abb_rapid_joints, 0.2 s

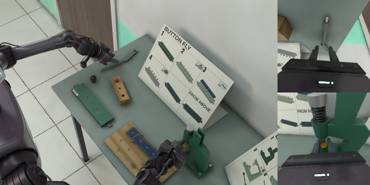R joints 25 45 -42 92 -9 -20 -126, 671 -191 78, 86 31 -41, 34 -94 1, 22. L joints 18 52 -16 90 -43 -35 73, 624 383 53, 67 1 -74, -2 100 0, 34. Torso joints 711. Base. Camera 165 -725 1388, 28 52 -80, 88 -47 0
T_ROB_R: MoveAbsJ [25.4,45.3,-42.2,92.4,-8.7,-19.5,-126.3], vmax, fine, tool0;
T_ROB_R: g_MoveTo 22.4;
T_ROB_L: MoveAbsJ [17.6,51.6,-16.4,90.3,-43.1,-35.1,72.7], vmax, fine, tool0;
T_ROB_L: g_MoveTo 34.4;
Set_torso [710.9];
Set_base [0.0,0.0,0.0];

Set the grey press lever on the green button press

T_ROB_R: MoveAbsJ [25.3,45.4,-42.2,92.6,-8.7,-19.6,-126.2], vmax, fine, tool0;
T_ROB_R: g_MoveTo 30.9;
